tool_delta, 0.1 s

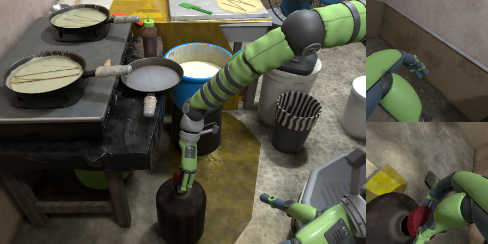R -5 824 632, -26 96 11, 2 12 -99, 60, tips 15 4 146, 23 79 144, 6 79 144. L 118 480 263, -70 58 42, 54 5 84, 118, tips 15 27 141, 23 -110 144, 6 -110 144. Camera 1164, 0 67 74, 100 0 0

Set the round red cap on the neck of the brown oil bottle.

R503502518504502495485t501512502i499492499m500494499 L500500500500500500500
